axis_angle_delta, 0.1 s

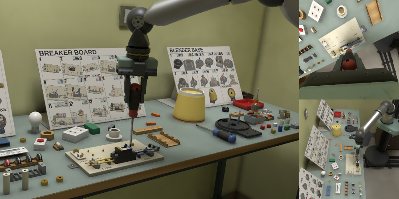R 699 46 198, 0 0 -100, -95 -30 0, 33. Camera 601 1122 500, 5 -96 -27, -99 -7 9

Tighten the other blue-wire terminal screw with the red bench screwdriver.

position: -0.1 0.1 -0.5; rotation: 0.00 0.00 -1.00 9.0; gripper: 0.0
